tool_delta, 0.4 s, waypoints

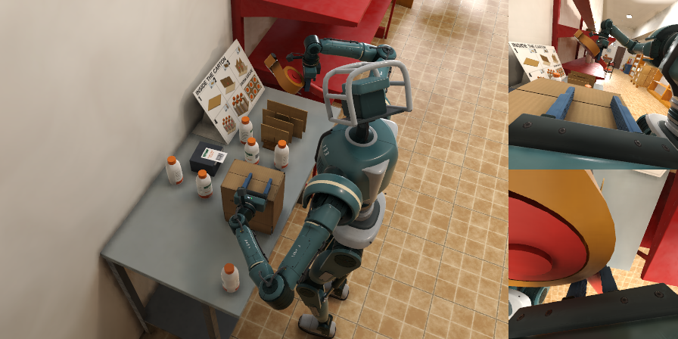R 208 1301 1504, -4 100 0, 0 0 100, 22. L 6 1325 1022, 34 1 94, 94 0 -34, 66. Base. Camera 2432, -1 78 63, 100 1 0

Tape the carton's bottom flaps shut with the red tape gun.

R527435489501509487479 L498500499500500500501 B500500500
